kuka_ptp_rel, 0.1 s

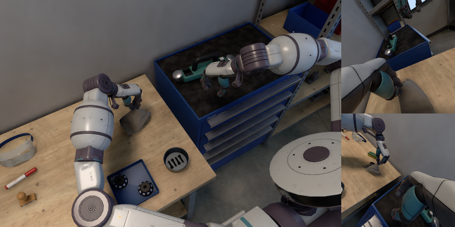R joints 148 42 -79 120 -95 84 -122, 638 -29 234, 1 0 -100, 93 37 1, 40, tips 21 28 154, 30 88 155, 6 88 155. L joints 137 52 -89 79 123 -74 -49, 826 269 104, 0 -2 -100, -24 97 -1, 0, tips 19 -50 153, 29 -65 155, 7 -57 153. Torso joints 280. Camera 121 438 1032, 51 -26 -82, -49 -87 -3

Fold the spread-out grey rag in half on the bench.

R: PTP_REL {A1 0.08, A2 -0.08, A3 0.04, A4 -0.16, A5 0.08, A6 0.05, A7 -0.09}
R: GRIP(40.3)
L: PTP_REL {A1 1.12, A2 1.31, A3 0.45, A4 0.97, A5 -0.08, A6 0.01, A7 1.92}
SET_torso({t1 -1.3})
